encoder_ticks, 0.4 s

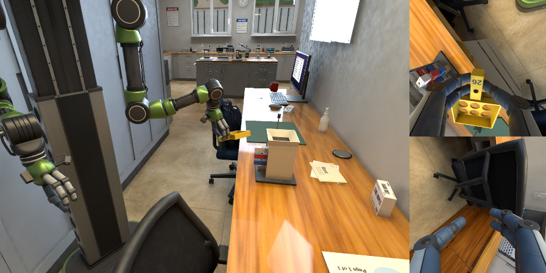R joints -3 -46 140 0 -85 -11, 300 -193 168, 74 16 -66, 63 18 75, 42, tips 0 -30 145, 12 29 147, -12 29 147. L joints 53 -9 117 -20 -108 -67, 302 505 136, 41 7 -91, -90 21 -39, 13, tips 0 14 145, 12 -16 146, -12 -16 147. Torso joints 699. Base. Camera 939 -296 600, -63 66 -41, 73 68 -1
2016,1524,3638,2047,1085,1922,42,0,-30,145,12,29,147,-12,29,147,2646,1949,3379,1824,824,1289,13,0,14,145,12,-16,146,-12,-16,147,699,0,0,2048

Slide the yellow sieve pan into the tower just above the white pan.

2016,1525,3638,2047,1084,1921,42,0,-30,146,12,29,147,-12,29,147,2449,1945,3444,1667,861,1067,0,0,-12,131,12,7,134,-12,10,134,699,0,0,2048
